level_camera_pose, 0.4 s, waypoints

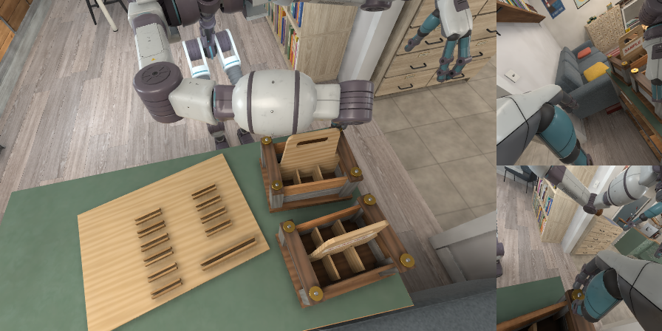R 240 612 482, -1 100 2, 57 -1 82, 17, tips 21 39 153, 34 78 154, 8 76 153. L 478 478 604, 1 100 0, -34 0 94, 119, tips 21 14 152, 30 -130 154, 6 -130 154. Camera 1523, -6 86 50, 100 7 0
R560653371499600502557499582017t500500500i500500500m500500500 L619619401501600500466500594119t500500500i500500500m500500500

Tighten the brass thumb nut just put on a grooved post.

R560653372502600503591497542002t505533487i497485495m500486494
